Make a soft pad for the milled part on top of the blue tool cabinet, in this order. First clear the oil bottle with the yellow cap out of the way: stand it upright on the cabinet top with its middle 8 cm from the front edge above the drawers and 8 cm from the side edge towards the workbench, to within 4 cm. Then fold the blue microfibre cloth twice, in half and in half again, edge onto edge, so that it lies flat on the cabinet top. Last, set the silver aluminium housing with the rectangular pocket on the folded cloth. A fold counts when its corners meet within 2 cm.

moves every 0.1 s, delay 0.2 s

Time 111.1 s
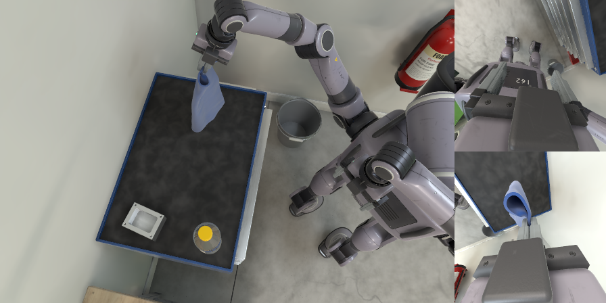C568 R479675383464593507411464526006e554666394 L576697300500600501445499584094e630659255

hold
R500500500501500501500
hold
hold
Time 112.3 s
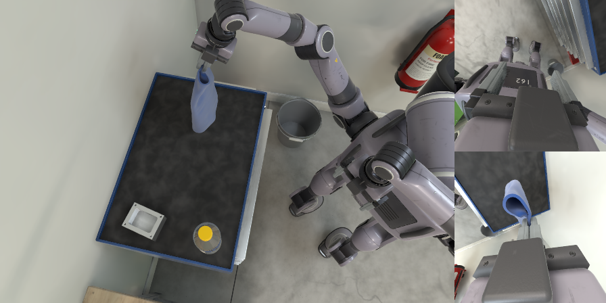C568 R479675383464593508411463526006e555666394 L576697300500600501445499584094e630659255

hold
R500499500
hold
hold
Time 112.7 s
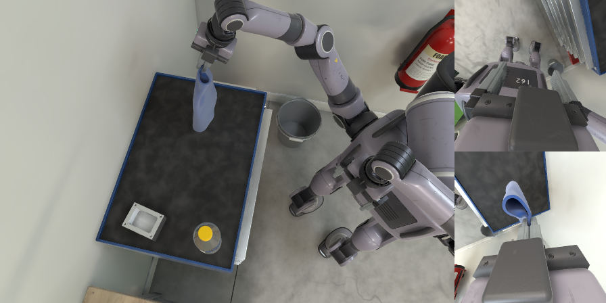C568 R479675383464593508411463526006e555666394 L576697300500600501445499584094e630659255

hold
hold
hold
hold
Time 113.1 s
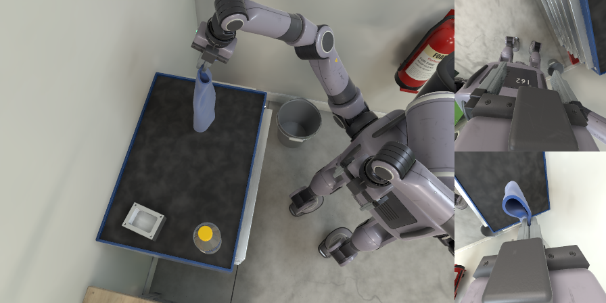C568 R479675383464593508411463526006e555666394 L576697300500600501445499584094e630659255

hold
hold
hold
hold
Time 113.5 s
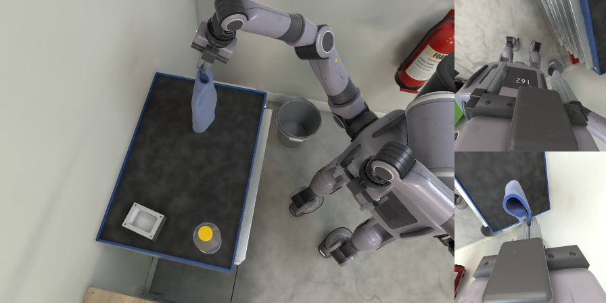C568 R479675383464593508411463526006e555666394 L576697300500600501445499584094e630659255

hold
hold
hold
hold
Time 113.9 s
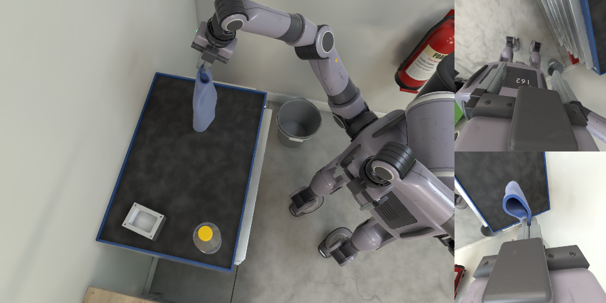C568 R479675383464593508411463526006e555666394 L576697300500600501445499584094e630659255

hold
hold
R485504503501500506500
R469509507502500510500
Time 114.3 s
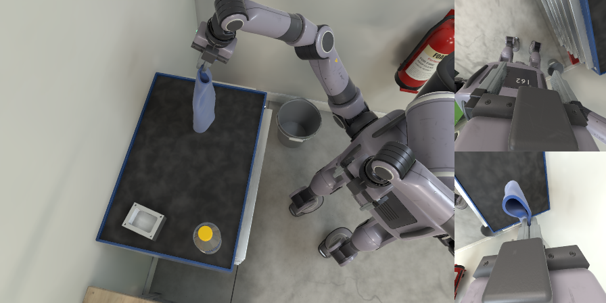C568 R479674383464593508411463526006e555666394 L576697300500600501445499584094e630659255

R461512509502500512500
R459511509502500513500
R460510509502500514500
R461510508502500514500
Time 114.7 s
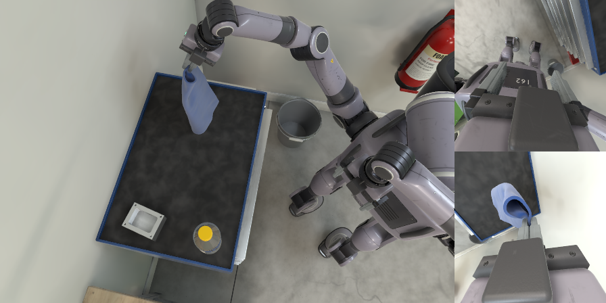C568 R465679386450586511417449524006e551669395 L576697301500600501445499584094e630659255

R465511507502500513500
R473512506502500510500
R490516503501500505500
R507519499500500499500
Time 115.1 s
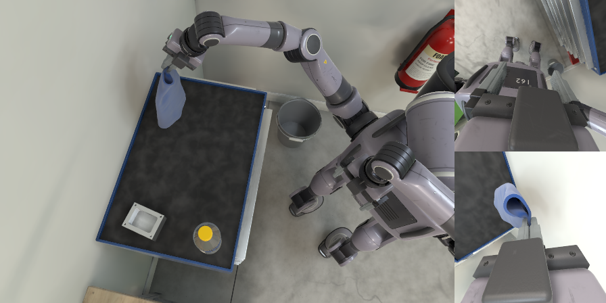C568 R450684390437576514427436522006e548673397 L576697300500600501445499584094e630659255

R517521497499500495500
R521521496499501494500
R523521496499501493500
R524521496498500492500
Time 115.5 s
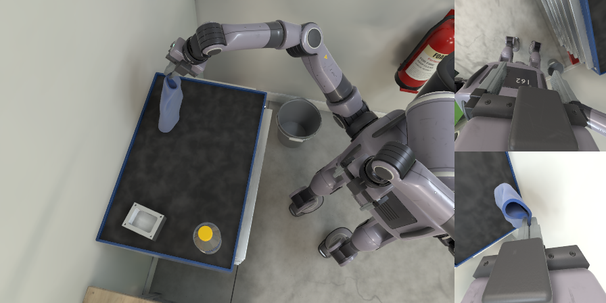C568 R455692388440579513424439523006e551674404 L576697300500600501445499584094e630659255

R525520495498500491500
R526521496498500491500
R527521495498500490500
R527521495498500489500
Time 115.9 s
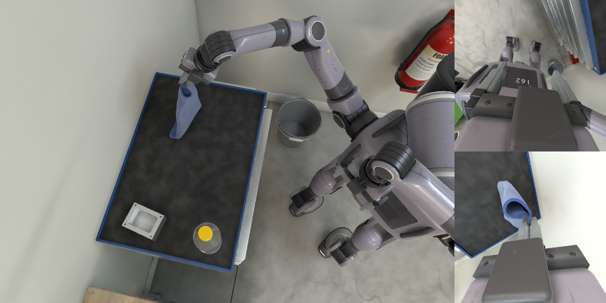C568 R466701386450586511418448525006e555676411 L576697300500600501445499584094e630659255

R528522495498500489500
R529523495498500489500
R530523494498500489500
R530522494498500488500e505504508
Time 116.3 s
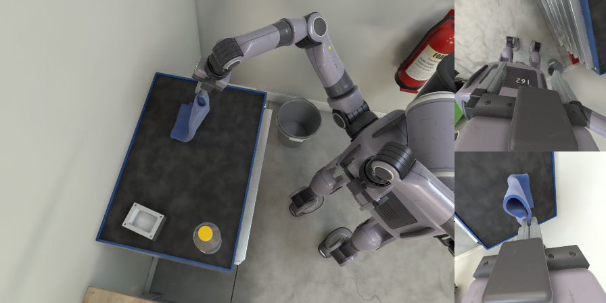C568 R477710384462592508411462526006e557679416 L576697300500600501445499584094e630659255

R531522494498500489500e506505509
R531522494498500491500e506507511
R531522495498501493500e506511514
R531522495499501494500
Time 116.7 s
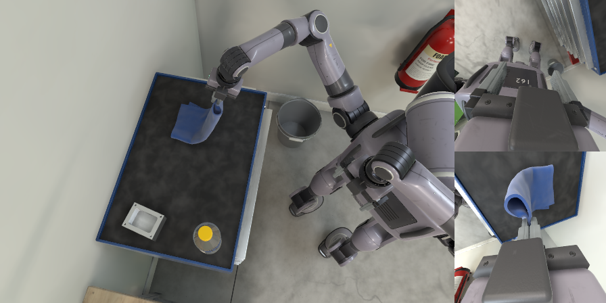C568 R490720381476597505407475527005e559681421 L576697300500600501445499584094e630659255

R532521494499500494500
R532521494499500494500
R531521494499500495500
R530521494499500495500
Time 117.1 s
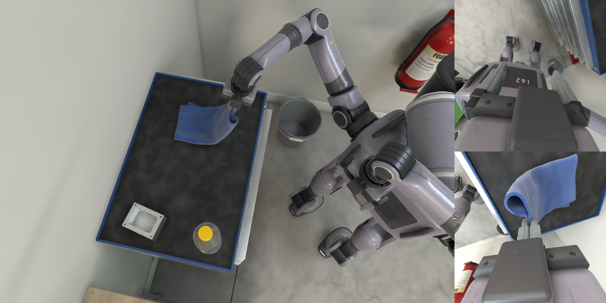C568 R503729378483598504405483528005e562687427 L576697300500600501445499584094e630659255

R529521494499500495500
R529520495499500496500
R527519495500500497500
R523516496500500497500
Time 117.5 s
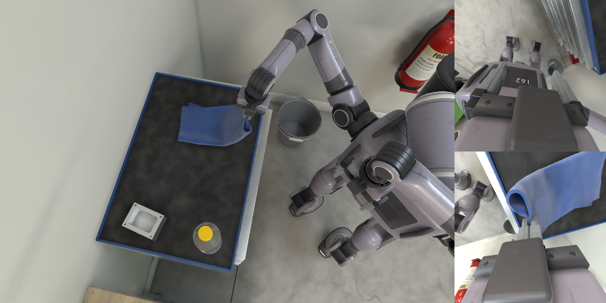C568 R515738375488599502405488528005e564693432 L576697300500600501445499584094e630659255

R514510497
R505504499499500498500
hold
hold
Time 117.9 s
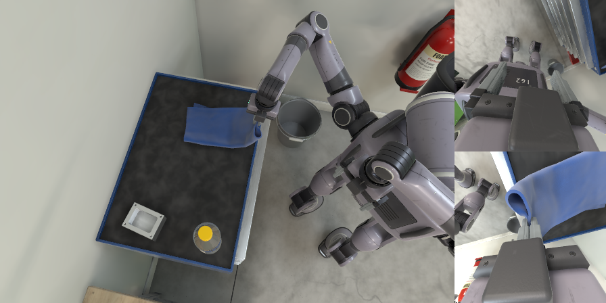C568 R522743374491600502404490528005e565696434 L576697300500600501445499584094e630659255

hold
R500500500500500499500
R498496501
R492484503499502498500
R485471504499503497500
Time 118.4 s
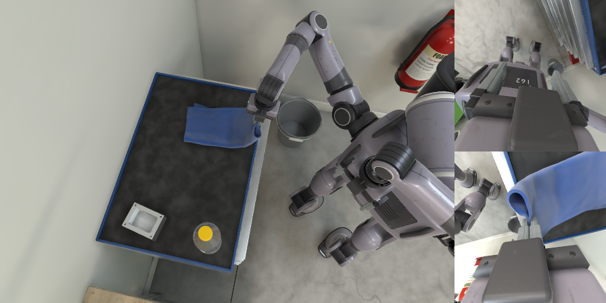C568 R521742374492600502404491528005e565696433 L576697300500600501445499584094e630659255

R481464505499504496500
R479461506499505495500
R479460508499505495500
R480460509499507497500
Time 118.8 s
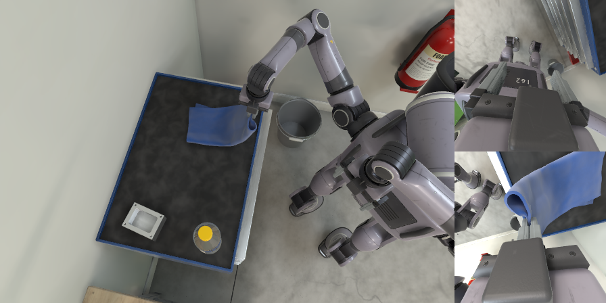C568 R514728377497600501406497533005e563688428 L576697300500600501445499584094e630659255

R480460511498513500500
R480460513496519502500
R481461515496523503500
R481462517496524504500
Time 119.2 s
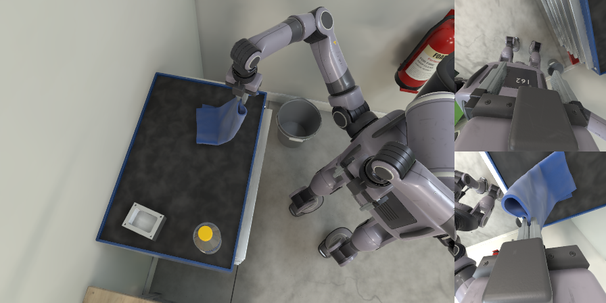C568 R506711382498600497413500549006e563679421 L576697300500600501445499584094e630659255

R481462518496524504500
R482463519497525504500
R485468520497525504500
R488474522498526505500
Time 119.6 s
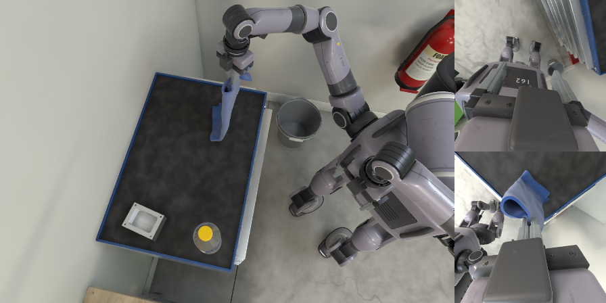C568 R498695390492599493435500576006e563673415 L576697301500600501445499584094e630659255

R492480524499527505500e506491494
R495484526499529505500e509492497
R497486527499529505500
R498489528499529504500
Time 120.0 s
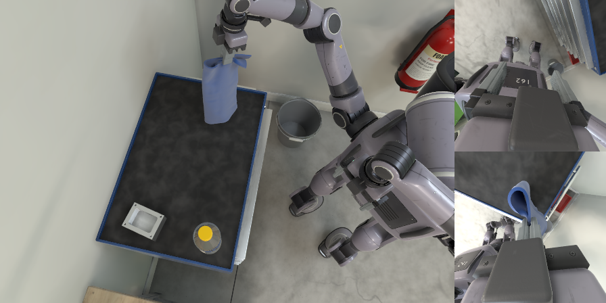C568 R494686400483598495469500595006e564670412 L576697300500600501445499584094e630659255

R499492528500527504500
R501496527500524503500
R503501525500519502500
R503507521500515500500
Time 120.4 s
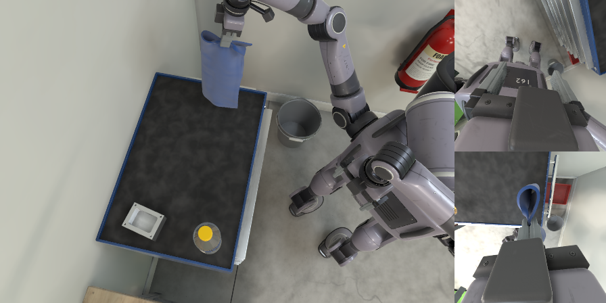C568 R494682411477597501507500600006e567669413 L576697300500600501445499584094e630659255

R501513507501509499500
R499517494500503498500
R498519487500501498500
R497519485499500498500
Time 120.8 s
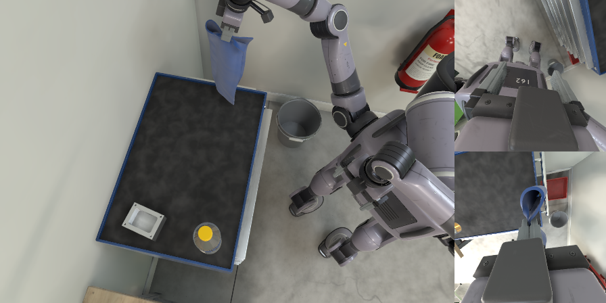C568 R495687415478597505521500598006e569670416 L576697300500600501445499584094e630659255

R496519482499500497500
R496519480499500497500
R496520478500501497500e496499496
R496519477499501497500e495498494
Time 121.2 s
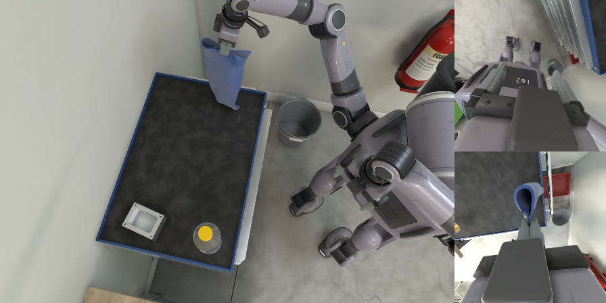C568 R493695408482598504521500598006e567672417 L576697300500600501445499584094e630659255

R495519477499500497500
R495519477499500496500
R495520476501500496500
R495521474502501496500
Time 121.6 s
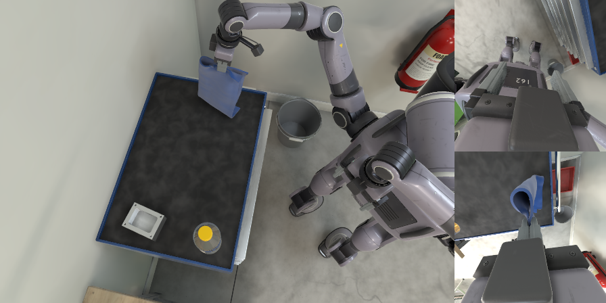C568 R491703398487599503521500598006e564672414 L576697300500600501445499584094e630659255

R495521473502501496500
R495521474501501495500
R494520474501500495500e482505487
R494521474502500495500e481506487
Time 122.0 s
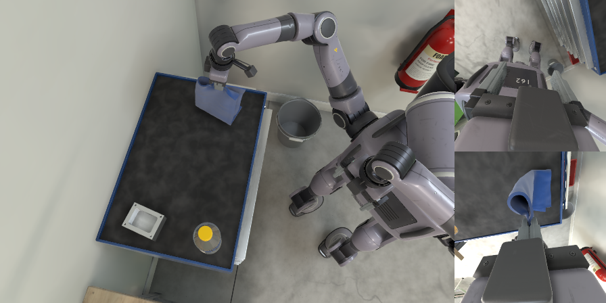C568 R489712387493600505521496598006e559671409 L576697300500600501445499584094e630659255

R495522474503500496500e482506486
R495522473504500497500e482507486
R495522473504500497500e482507483
R494523473504501497500e482508482
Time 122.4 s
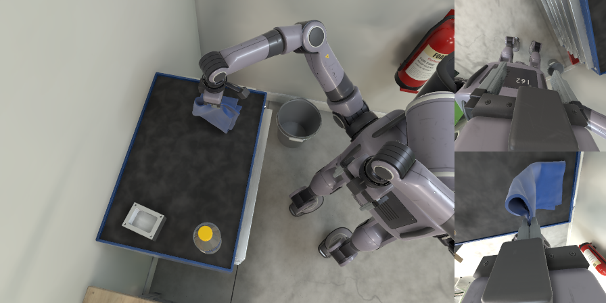C568 R486721376499600509521491597006e551674403 L576697300500600501445499584094e630659255

R494524474504501498500e482509481
R495524474504500498500e482511481
R495522476505500498500e483512480
R495521478506500498500e483513480
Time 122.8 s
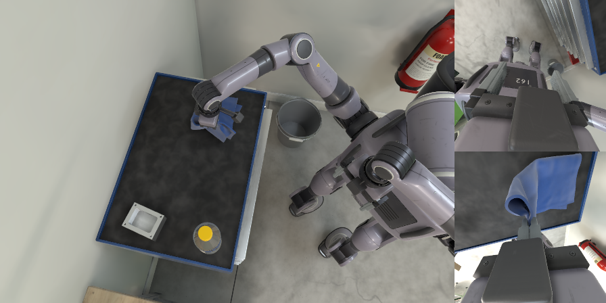C568 R484731364503599515521485597006e543678395 L576697300500600501445499584094e630659255

R496521480506500499500e485512480
R496522481507500499500e487511478
R496521481507500499500e487514477
R496521481507500498500e488515476
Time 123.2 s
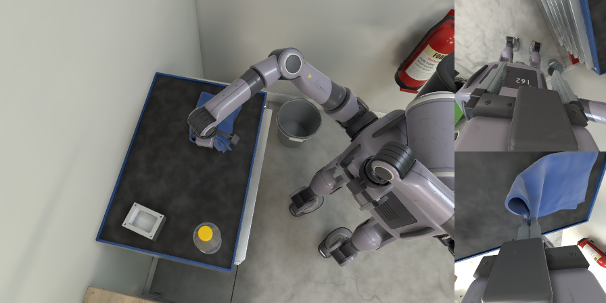C568 R482741356505597524521476595006e536683386 L576697301500600501445499584094e630659255

R497520483506500498500
R497517485505500499500
R499510491503500500500e495508488
Re497505498
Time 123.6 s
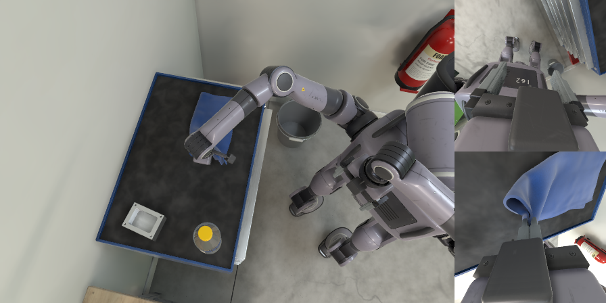C568 R480749348508594532520467592005e531689376 L576697300500600501445499584094e630659255

hold
hold
R500500500501500500500
hold
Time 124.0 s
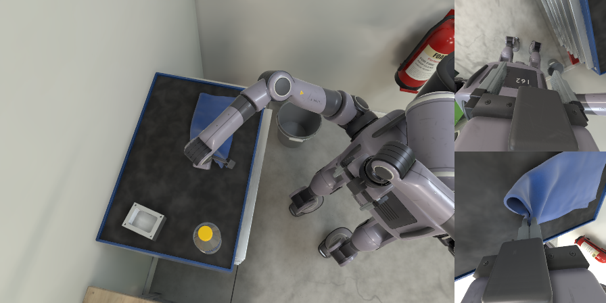C568 R480750347508594533520467592005e531690376 L576697301500600501445499584094e630659255

hold
R496505494498500500500
R493511487496500501500
R492515485495499501500
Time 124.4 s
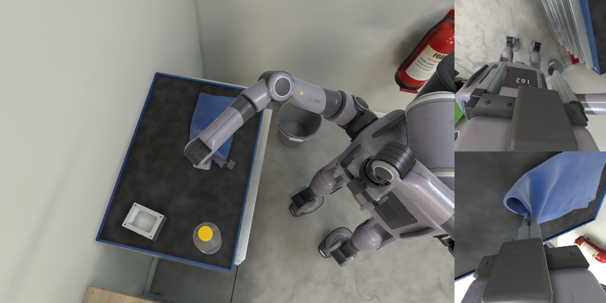C568 R480750347507595532520467592005e530690375 L576697301500600501445499584094e630659255

R493515487495500501500e495512498
R493515489496500501500e495514499
R494516491497500501500e495513498
R495515493e495512497
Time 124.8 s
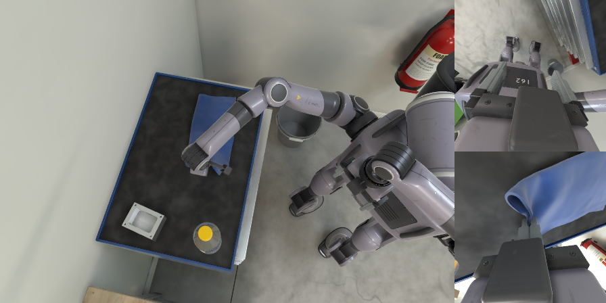C568 R477757341506597525520474594005e528695373 L576697301500600501445499584094e630659255

R496513494e496512498
R497509497499500500500
hold
hold
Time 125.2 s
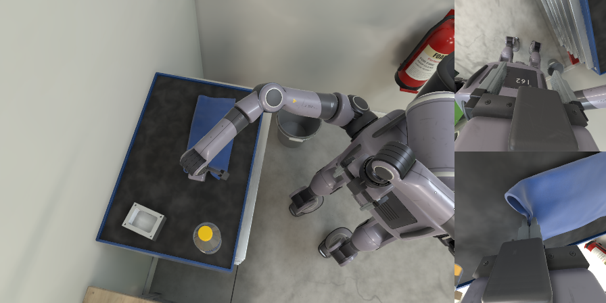C568 R475762339506597524520475595005e526700371 L576697300500600501445499584094e630659255

hold
hold
R500500500500500500520
hold
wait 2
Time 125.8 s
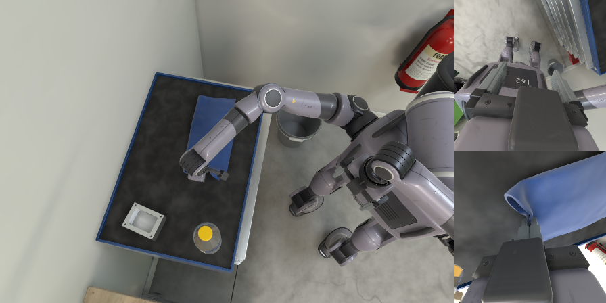C568 R475762339505597524520476595005e526700372 L576697300500600501445499584094e630659255

hold
hold
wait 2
R499487497e500502499
R499474494e500503498
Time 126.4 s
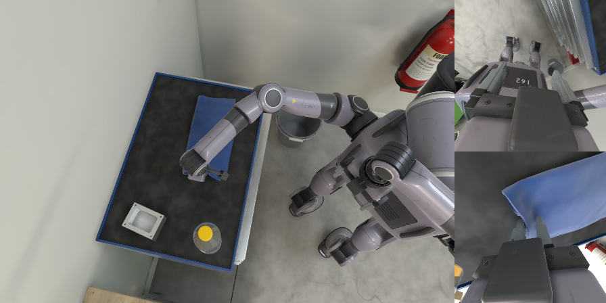C568 R475762339505597524520476595025e526700372 L576697300500600501445499584094e630659255

R500470498498500501500
R501473507497500501500
R504475524493500501500
R507478538490500502500e512485554
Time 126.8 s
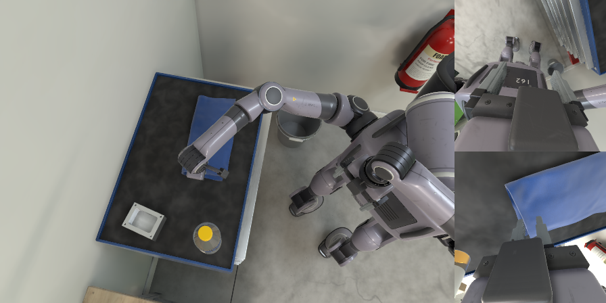C568 R475751339504598521521478595025e527699374 L576697300500600501445499584094e630659255

R509479546488500502500e517488561
R509480543489500502500e519491554
R507484534491500502500e517497542
R505488525493500501500
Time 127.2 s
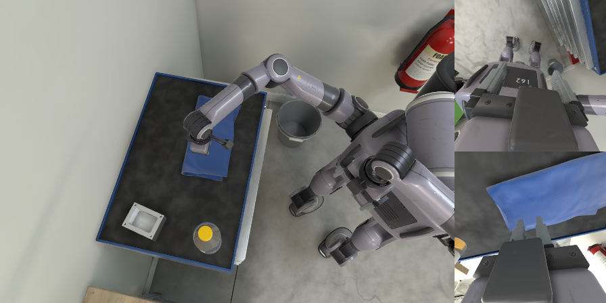C568 R478742355501600506521494598025e533694397 L576697301500600501445499584094e630659255

R502494514
R500498505
hold
hold
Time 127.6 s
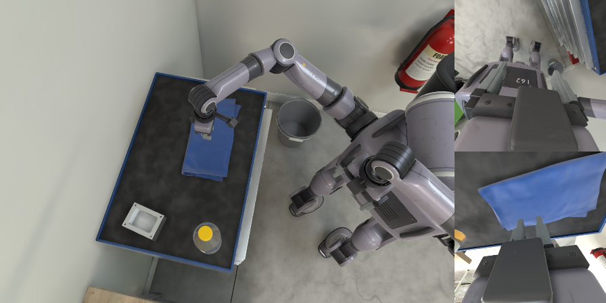C568 R479739362500600500521500598025e537694405 L576697301500600501445499584094e630659256

R505504511500489500500
R511508523500477500500
R517511533499467500500
R519513538499461500500
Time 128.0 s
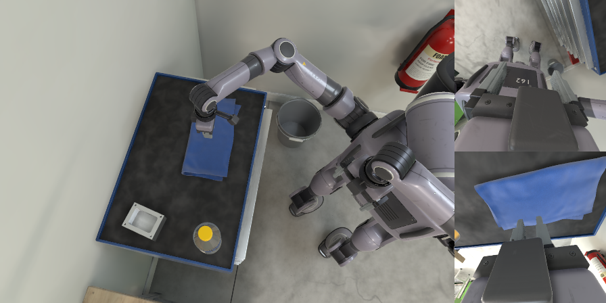C568 R482741367500600500505500600025e539696409 L576697300500600501445499584094e630659255

R520514541500458500500
R520514541500457499500
R521515542500456499500
R521515542500457500500
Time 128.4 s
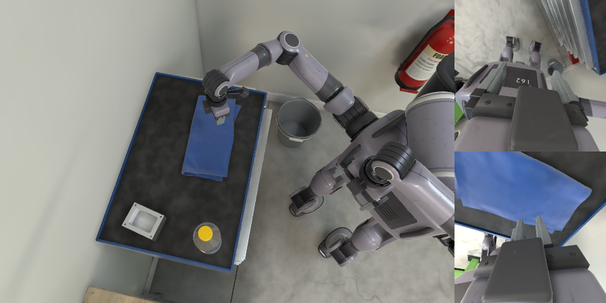C568 R490746383500600500448500586025e546708425 L576697300500600501445499584094e630659255

R520514540500458500500
R518513536500461499500e518539515
R514510529501469499500e517523512
R511507522501478499500e514509509
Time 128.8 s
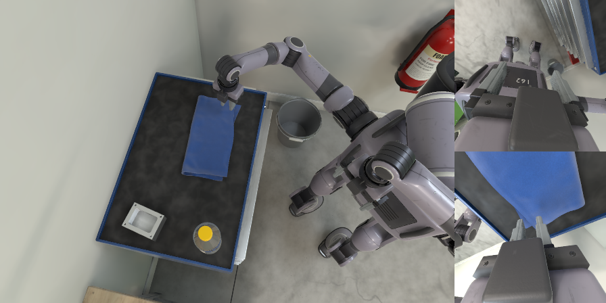C568 R499753399500600499409500541025e555727434 L576697301500600501445499584094e630659255

R506504513501487500500e508502505
hold
hold
hold
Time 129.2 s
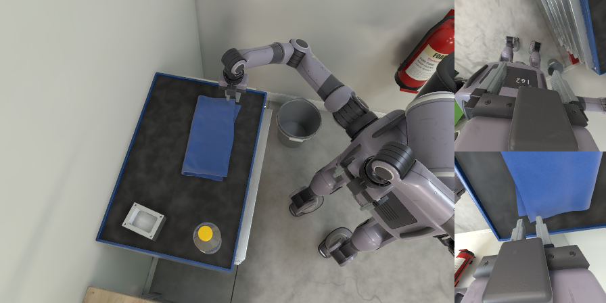C568 R502755406500600500402500520025e559729437 L576697301500600501445499584094e630659255

hold
R500511506
R501521513
R501525514
